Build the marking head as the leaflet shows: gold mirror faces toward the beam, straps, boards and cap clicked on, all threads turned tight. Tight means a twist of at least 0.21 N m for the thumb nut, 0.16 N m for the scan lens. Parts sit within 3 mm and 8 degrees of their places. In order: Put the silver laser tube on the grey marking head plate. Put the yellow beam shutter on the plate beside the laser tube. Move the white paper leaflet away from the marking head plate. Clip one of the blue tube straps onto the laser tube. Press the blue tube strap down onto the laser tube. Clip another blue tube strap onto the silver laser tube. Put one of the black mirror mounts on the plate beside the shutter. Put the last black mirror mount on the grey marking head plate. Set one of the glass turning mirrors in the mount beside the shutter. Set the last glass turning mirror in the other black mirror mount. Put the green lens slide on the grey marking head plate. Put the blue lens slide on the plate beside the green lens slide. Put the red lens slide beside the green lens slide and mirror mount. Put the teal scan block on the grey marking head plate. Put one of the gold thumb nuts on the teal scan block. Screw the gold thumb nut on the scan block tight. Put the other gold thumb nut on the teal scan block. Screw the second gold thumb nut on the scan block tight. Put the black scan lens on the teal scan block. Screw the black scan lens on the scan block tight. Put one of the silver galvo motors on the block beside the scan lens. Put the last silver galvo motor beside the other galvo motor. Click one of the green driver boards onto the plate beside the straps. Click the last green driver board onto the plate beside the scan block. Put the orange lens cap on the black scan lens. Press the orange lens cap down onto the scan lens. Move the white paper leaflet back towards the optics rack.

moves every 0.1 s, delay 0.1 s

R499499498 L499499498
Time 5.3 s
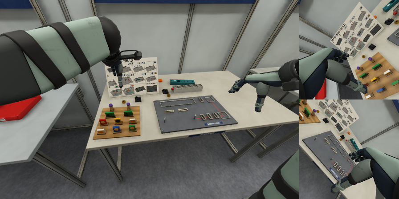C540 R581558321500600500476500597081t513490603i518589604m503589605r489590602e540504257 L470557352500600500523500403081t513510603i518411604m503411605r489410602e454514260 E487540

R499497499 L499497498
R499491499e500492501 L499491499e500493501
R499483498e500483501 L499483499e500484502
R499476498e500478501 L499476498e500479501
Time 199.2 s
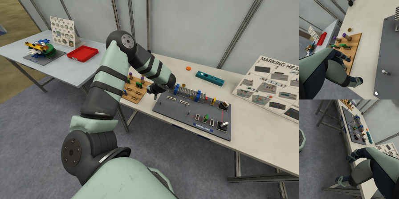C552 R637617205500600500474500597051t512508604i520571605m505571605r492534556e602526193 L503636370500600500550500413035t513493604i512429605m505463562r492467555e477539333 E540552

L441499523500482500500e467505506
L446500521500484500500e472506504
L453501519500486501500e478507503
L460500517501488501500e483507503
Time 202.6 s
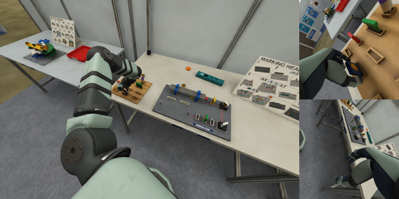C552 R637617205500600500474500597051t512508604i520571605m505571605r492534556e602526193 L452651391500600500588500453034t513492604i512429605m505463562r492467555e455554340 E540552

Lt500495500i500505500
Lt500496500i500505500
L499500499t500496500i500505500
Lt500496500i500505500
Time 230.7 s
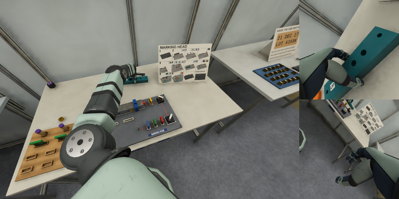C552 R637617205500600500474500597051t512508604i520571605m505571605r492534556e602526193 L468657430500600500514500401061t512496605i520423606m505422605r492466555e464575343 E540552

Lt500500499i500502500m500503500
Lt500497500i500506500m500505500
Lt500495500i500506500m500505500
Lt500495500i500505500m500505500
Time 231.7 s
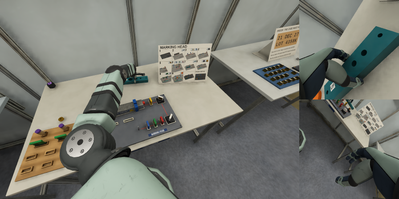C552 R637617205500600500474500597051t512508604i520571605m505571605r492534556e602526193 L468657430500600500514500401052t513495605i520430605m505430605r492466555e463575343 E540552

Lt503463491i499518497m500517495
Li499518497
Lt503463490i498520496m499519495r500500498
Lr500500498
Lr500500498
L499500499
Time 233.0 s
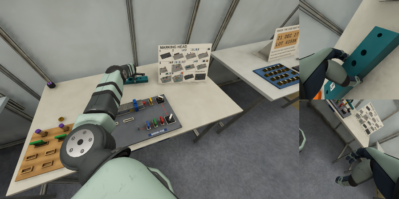C552 R637617205500600500474500597051t512508604i520571605m505571605r492534556e602526193 L468657430500600500514500401048t513492605i519432605m505431605r492466548e463575343 E540552

L499475499
L501477497
L501482497
hold
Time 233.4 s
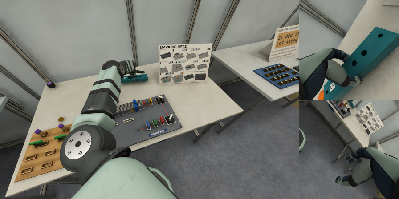C552 R637616205500600500474500597051t512508604i520571605m505571605r492534556e602526192 L468651430500600500514500401048t513492605i519432605m505432605r492465547e462569342 E540552

hold
hold
hold
hold
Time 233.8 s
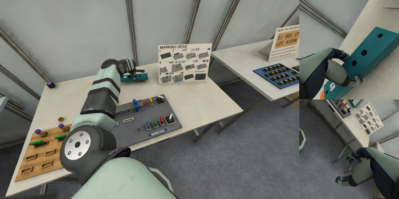C552 R637617205500600500474500597051t512508604i520571605m505571605r492534556e602526192 L468650430500600500514500401048t513492605i519432605m505432605r492465547e462568342 E540552

L501494496
hold
L500494498
hold
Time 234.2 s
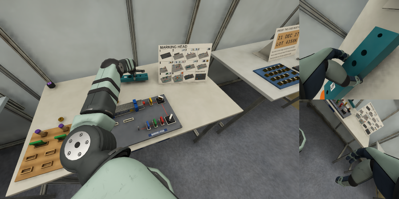C552 R637617205500600500474500597051t512508604i520571605m505571605r492534556e602526193 L468650430500600500514500401048t513492605i519432605m505432605r492465547e462567342 E540552

hold
hold
B494499503
B483498509
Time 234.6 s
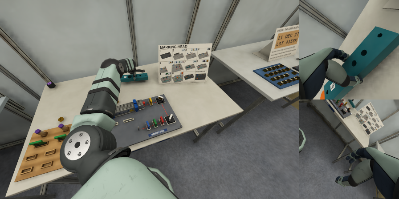C552 R637617205500600500474500597051t512508604i520571605m505571605r492534556e602526193 L468650430500600500514500401048t513492605i519432605m505432605r492465547e462567342 E540552

B470496515
B459494520
B449493525
B442491529
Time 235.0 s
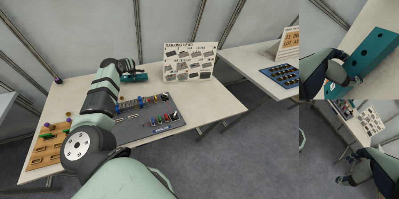C552 R636616204500600500474500597051t512508604i520571605m505571605r492534556e601526191 L467650429500600500514500401048t513492605i519432605m505431605r492465547e460566340 E540552

B437490532
B435490533
B435490532
B438491531
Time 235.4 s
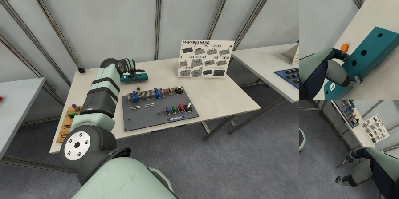C552 R637616205500600500474500597051t512508604i520571605m505571605r492534556e602526192 L468650430500600500515500401048t513492605i519432605m505432605r492465547e462567342 E540552

B444491529
B451493525
B461494519
B472496514
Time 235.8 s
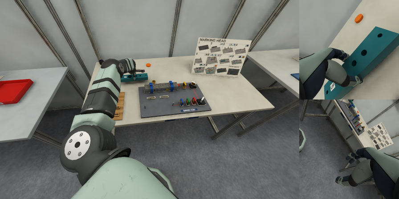C551 R637616205500600500474500597051t512508604i520571605m505571605r492534556e603526194 L469649430500600500515500401048t513492605i519432605m505432605r492465547e463568343 E540552

B484498508
Lt502463490i499520497r500499499
hold
hold
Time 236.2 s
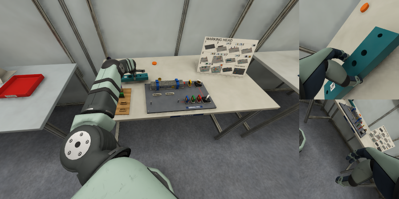C551 R637617206500600500474500597051t512508604i520571605m505571605r492534556e603527194 L469649431500600500514500401048t513492605i520432605m505432605r492464547e463568343 E540552

hold
hold
hold
hold
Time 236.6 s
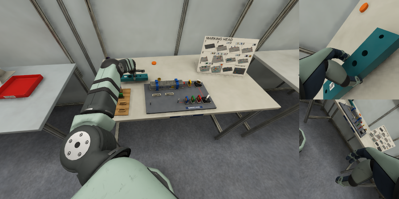C552 R637617205500600500474500597051t512508604i520571605m505571605r492534556e602526192 L468650430500600500514500401048t512492605i520432606m505431605r492464546e461567342 E540552

hold
hold
hold
L501483496
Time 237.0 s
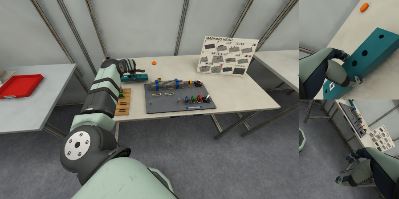C552 R637617205500600500474500597051t512508604i520571605m505571605r492534556e602526193 L468650430500600500514500401048t512492605i520432606m505431605r492464546e462568342 E540552

L504468492
L513454484
L522451474
L535460462500501500500
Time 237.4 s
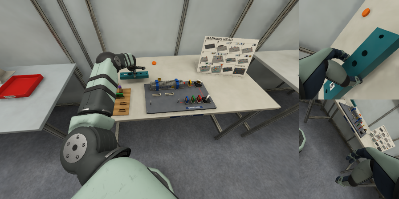C552 R637616205500600500474500597051t512508604i520571605m505571605r492534556e602526192 L470640427500600500515500401048t512492605i520432606m505431605r492464546e460557340 E540552

L542476453
L546488449499502500500
L546493449
L545496450500501499500t505463490
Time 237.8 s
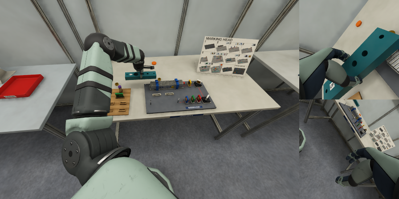C552 R637617205500600500474500597051t512508604i520571605m505571605r492534556e602526193 L487630410500600500513500401048t512492605i520432606m506431605r492464546e461541335 E540552

L544497452500501499500
L545497454
L545497456499501500500e532496493
L542499457
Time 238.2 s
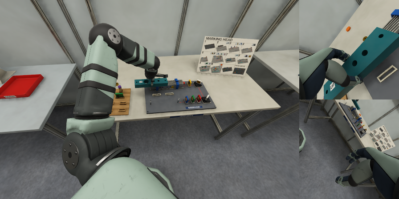C552 R637617205500600500474500597051t512508604i520571605m505571605r492534556e602526193 L506630390501600500512500401048t513492605i520432606m506432605r492464546e470534331 E540552

L537502459500501500500
L533506462500501499500
L528511466
L517515478
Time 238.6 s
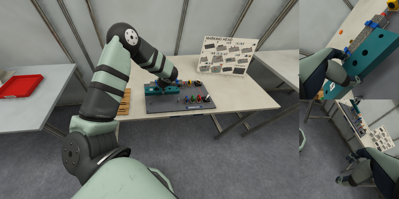C552 R637617205500600500474500597051t512508604i520571605m505571605r492534556e601526193 L523632373501600500510500401048t513492605i520432606m506432605r492464546e483534328 E540552

L507517489
L500510497500501500500
hold
hold
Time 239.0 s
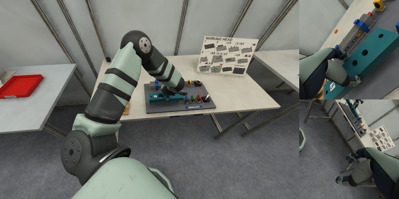C552 R636617205500600500474500597051t512508604i520571605m505571605r492534556e601526193 L528639367501600500510500400048t514492605i520432606m505432605r492464546e490538328 E540552

hold
L499496499
hold
L499498501
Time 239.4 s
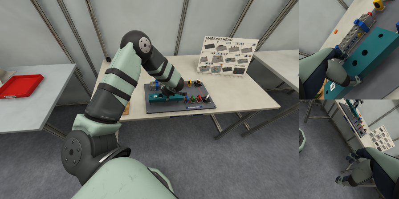C552 R637617205500600500474500597051t512508604i520571605m505571605r492534556e601526193 L528639367501600500509500400048t514492605i520432606m505432605r492464546e490538328 E540552

L498498501
hold
hold
hold
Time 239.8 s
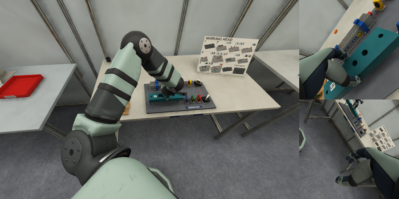C552 R637617205500600500474500597051t512508604i520571605m505571605r492534556e601526193 L528639368501600500509500400048t514492605i520432606m505432605r492464546e490538328 E540552

L497498498500500499500
L496499497500500498500
L496498498500500498500
L498497499t502463490m499517496
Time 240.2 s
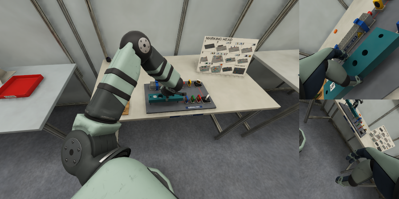C552 R636617205500600500474500597051t512508604i520571605m505571605r492534556e601526193 L527640367502600500509499400048t514492605i520432606m505432605r492464546e489538328 E540552

L499499499
L499502499
L499503499
L499503499
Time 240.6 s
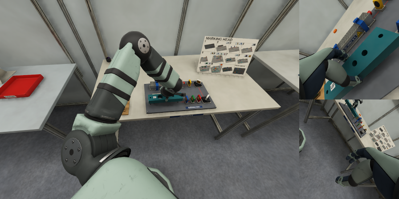C552 R637617205500600500474500597051t512508604i520571605m505571605r492534556e601526193 L527641367503600500509499400048t513492605i520432606m505432606r492464546e489539329 E540552

hold
L498498499
hold
hold
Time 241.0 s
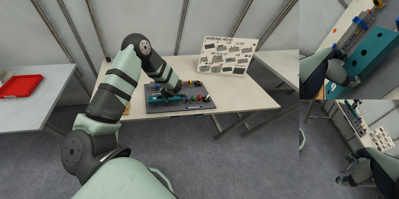C552 R637617205500600500474500597051t512508604i520571605m505571605r492534556e601526193 L527642367503600500509499400048t513492605i520432606m505432606r492464546e490540329 E540552

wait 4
L499500499500500502500
L499504499501500503500
L500508499
L499508499500500501500
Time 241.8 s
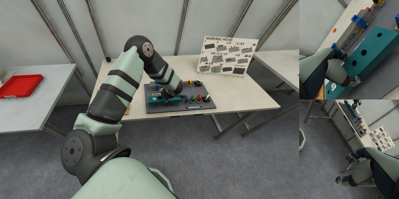C552 R637617205500600500474500597051t512508604i520571605m505571605r492534556e601526193 L527644367500600500509500400048t513492605i520432606m505432606r492464546e492541329 E540552

L499504499
hold
hold
L500496499
L501495500
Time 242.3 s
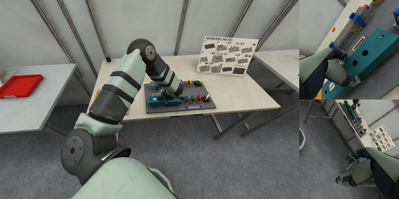C552 R636617205500600500474500597051t512508604i520571605m505571605r492534556e601526193 L527647367500600500509500400048t513492605i520432606m505431606r492464546e493544329 E540552

L500495500500500498500
L498495500501500496500
L498495500501500496500
L498496500500500498500
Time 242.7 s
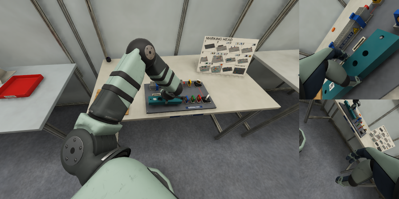C552 R637617205500600500474500597051t512508604i520571605m505571605r492534556e601526193 L528647367502600500509500400048t512492605i520432606m505431606r492464546e493543329 E540552

L499499500
L498502500
L498502499
hold
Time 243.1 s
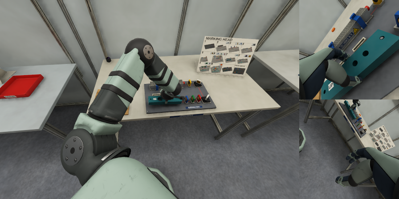C552 R637617205500600500474500597051t512508604i520571605m505571605r492534556e601526193 L527647368503600501509500400048t512492605i520432606m505432606r492464546e492544330 E540552

hold
L500498499
L501496499500500499500
L501494500501500497500
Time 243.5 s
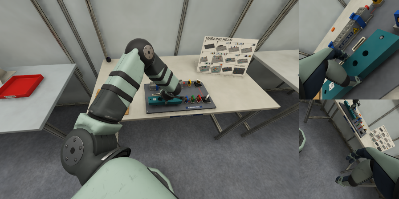C552 R637617205500600500474500597051t512508604i520571605m505571605r492534556e601526193 L528648368503600500509500400048t512492605i520432606m505432606r492464546e492544330 E540552

L499492499501500495500
hold
L500495499
L500500500
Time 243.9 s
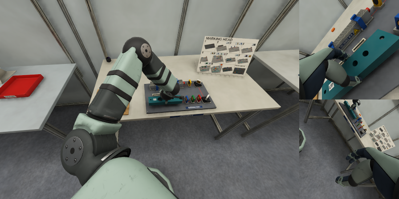C552 R637616205500600500474500597051t512508604i520571605m505571605r492534556e602526193 L528647367507600501510500400048t512492605i520432606m505431606r492464546e490543331 E540552

L499503500
L499502499
L499499499
hold
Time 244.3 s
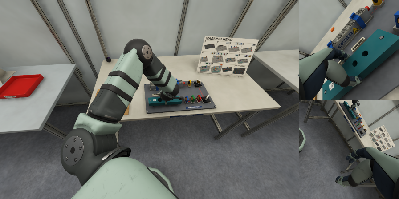C552 R637617205500600500474500597051t512508604i520571605m505571605r492534556e601526193 L528649367507600501510500400048t512492605i520432606m505431606r492464546e491544331 E540552

hold
L500500499501500500500
L500505499
L500508499
L500508498500500500500
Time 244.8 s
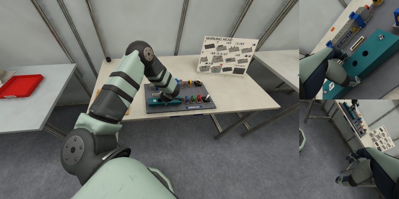C552 R637617205500600500474500597051t512508604i520571605m505571605r492534556e602526193 L528651368507600502510501400048t512492605i520432606m505431606r492464546e492546331 E540552

hold
L499499498
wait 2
L499500499t502480497i499510498m500509498
L499500499500499500500t499500500i500501500m500501500
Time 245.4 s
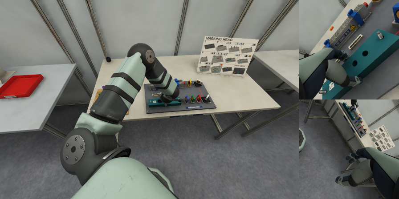C552 R637617205500600500474500597051t512508604i520571605m505571605r492534556e601526193 L528653367507600502510501400048t512492605i520432606m505431606r492464546e493548331 E540552

Lt500501500i500499500m500499500
L499499498
Lt501500500i500499500m500499500
L499500499500501500500
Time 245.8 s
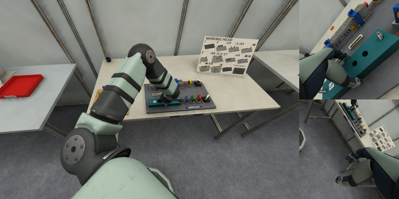C552 R637617205500600500474500597051t512508604i520571605m505571605r492534556e601526193 L528653368507600502511501401052t511494605i520429606m505429606r492464546e493548332 E540552

Lt500504500i500496500m500496500
L498498499t501506500i500492500m500492500r500501504
L498491500t501508499i500489499m501490499
L497483502t501507499i500491499m501492499r500501504
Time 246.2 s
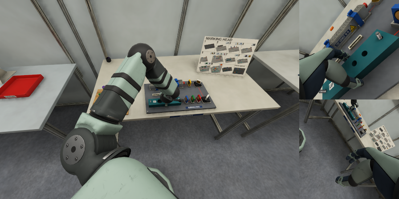C552 R637617205500600500474500597051t512508604i520571605m505571605r492534556e601526193 L528652367507600502510501401063t512498605i520423606m505423606r492464549e493548332 E540552

L491475506500499500500t500504500i500496500m500496500r500501504
L482470510500497500500i500500501m500499500r500501504
L469476516499495501500i500502500m500501500r500501504
L459486520499494501500t500499500e467492507
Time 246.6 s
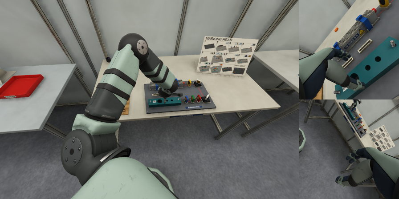C551 R637617205500600500474500597051t512508604i520571605m505571605r492534556e601526194 L523642371507600502513501401074t512504604i520417606m505417605r492466554e487541331 E540552

L455494523500494501500e466498509
L453497524500493501500
L449498525500492501500
L446498526500492501500
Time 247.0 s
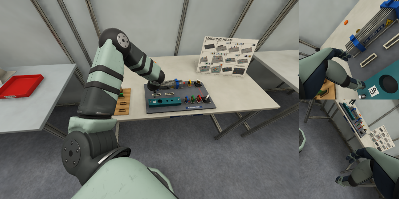C552 R637617205500600500474500597051t512508604i520571605m505571605r492534556e602526193 L504640380505600502522501403072t512503604i520419605m505418605r492466555e474538333 E540552

L446500527500492501500
L447501528499492501500
L447501530499492501500
L446500530500491501500
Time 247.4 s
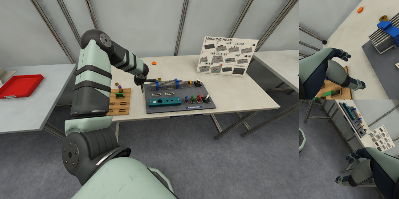C552 R637617205500600500474500597051t512508604i520571605m505571605r492534556e602526193 L482640392503600501534500406072t512503604i520419605m505418605r492466555e459539335 E540552

L444499529500491501500
L443499527500492501500
L445499527500492501500
L447501527500492501500
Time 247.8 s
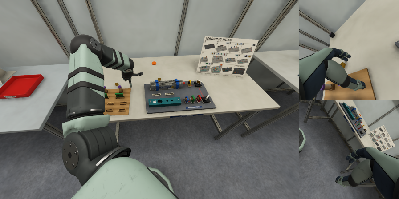C552 R637617205500600500474500597051t512508604i520571605m505571605r492534556e602526193 L458640404502600501545500411072t512503604i520419605m505418605r492466555e449543335 E540552

L451505526500493501500
L454509524500493501500
L459515520500494501500
L467521516500495501500
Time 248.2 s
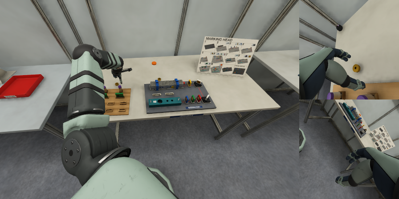C552 R637617205500600500474500597051t512508604i520571605m505571605r492534556e602526193 L438643416500600500555500416072t512503604i520419605m505418605r492466555e446551338 E540552

L480522509500497500500
L493518503
L500510499
hold
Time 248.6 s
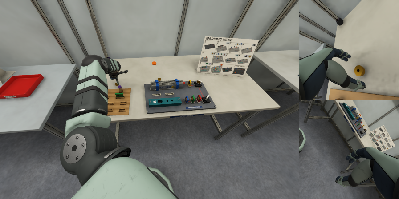C552 R637617205500600500474500597051t512508604i520571605m505571605r492534556e602526193 L431652419500600499558499418072t512503604i520419605m505418605r492466555e447562340 E540552

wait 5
L500499499
hold
hold
L499507499t500495500i500505500m500503500
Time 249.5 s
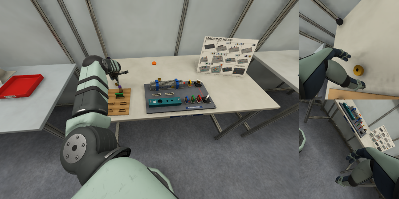C552 R637617205500600500474500597051t512508604i520571605m505571605r492534556e602526193 L431652419500600500557500418072t512503604i520419605m505418605r492466555e447563340 E540552

L498515499t500492500i500508500m500507500
L497518499t500489500i500510500m500510500
L497516499t500494500i500506500m500511500
L498509499t500495500i500506500m500505500
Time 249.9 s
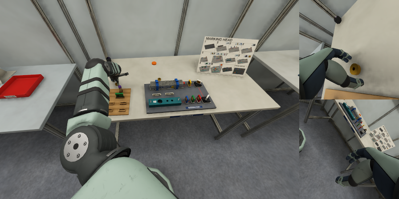C552 R637617205500600500474500597051t512508604i520571605m505571605r492534556e602526193 L431657419500600500557500418057t512495604i520426605m505425605r492466555e448567341 E540552

Lt500499500i500501500
Lt501491500i500505500m500503500r500500499
Lt501480497i499510499m500509498r500500497
Lt501478496i499511499m500511498
